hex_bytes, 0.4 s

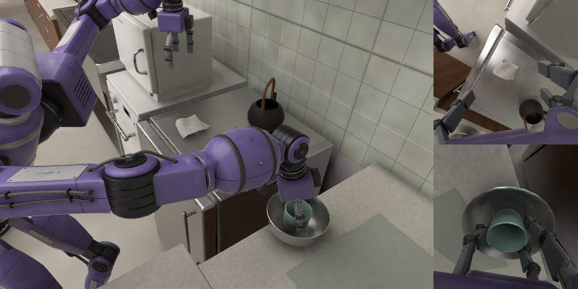R 219 663 525, 24 97 -1, 3 0 100, 64. L -136 442 1016, 0 100 0, 21 0 98, 128. Camera 728, 0 63 78, 100 0 0

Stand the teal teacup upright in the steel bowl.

8197FF8678008008008FB800800800800800800000
